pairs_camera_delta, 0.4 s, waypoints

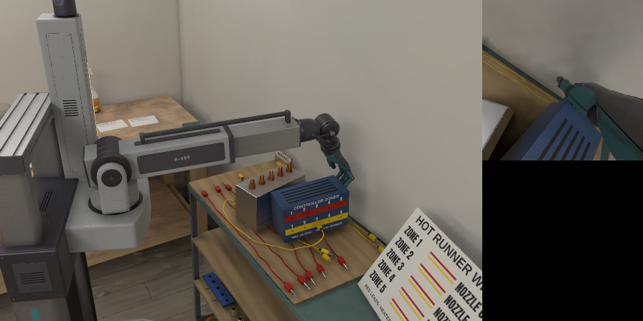R 300 73 1667, -31 89 35, 86 10 50, 0, tips 64 96 80, 23 90 110, 5 93 116, -13 87 111, -48 72 95. Base. Camera 1884, 1 -88 -48

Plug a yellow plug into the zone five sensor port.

position x=-16 y=-5 z=+8 rotation rx=-0.7 ry=-0.9 rz=-1.2 thumb thumb_x=+0 thumb_y=+0 thumb_z=-1 index index_x=+1 index_y=-8 index_z=+0 middle middle_x=+0 middle_y=-1 middle_z=+0 ring ring_x=+1 ring_y=-2 ring_z=-1 little little_x=+13 little_y=-19 little_z=-5 | base forward=+0 left=+0 turn_left=+0.0
